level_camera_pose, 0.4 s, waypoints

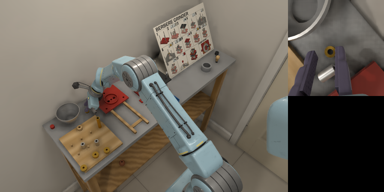R -284 865 724, -56 82 -13, -23 0 97, 28. Base. Camera 1705, 0 74 67, 100 0 0
R429716431444582487477500597028 B500500500

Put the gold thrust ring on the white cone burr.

R428717431444582487477500597028
